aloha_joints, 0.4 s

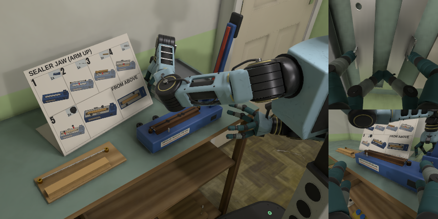R joints -29 11 -65 118 -67 -8 135, 206 196 92, 56 83 -2, 83 -56 1, 112, tips 19 -66 131, 19 66 131, -19 66 131, -19 -66 131. L joints 53 41 -49 76 -131 86 136, 599 328 27, 24 10 -97, -39 92 0, 80, tips 18 46 131, 19 -50 132, -19 -5 131, -19 4 131. Torso joints 653. Base. Camera -430 750 757, 71 -33 -62, -39 -92 4
[0.917, 0.721, -0.847, 1.329, -2.283, 1.495, 2.374, 0.71, 0.018, 0.046, 0.131, 0.019, -0.050, 0.132, -0.019, -0.005, 0.131, -0.019, 0.004, 0.131, -0.506, 0.191, -1.143, 2.053, -1.178, -0.142, 2.356, 1.00, 0.019, -0.066, 0.131, 0.019, 0.066, 0.131, -0.019, 0.066, 0.131, -0.019, -0.066, 0.131, 0.653, 0.000, 0.000, 0.000]

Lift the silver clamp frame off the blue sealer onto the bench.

[0.910, 0.719, -0.849, 1.328, -2.285, 1.488, 2.377, 0.58, 0.018, 0.016, 0.127, 0.017, -0.005, 0.125, -0.019, 0.030, 0.104, -0.019, -0.032, 0.103, -0.505, 0.191, -1.143, 2.053, -1.177, -0.142, 2.356, 1.00, 0.019, -0.066, 0.131, 0.019, 0.066, 0.131, -0.019, 0.066, 0.131, -0.019, -0.066, 0.131, 0.653, 0.000, 0.000, 0.000]
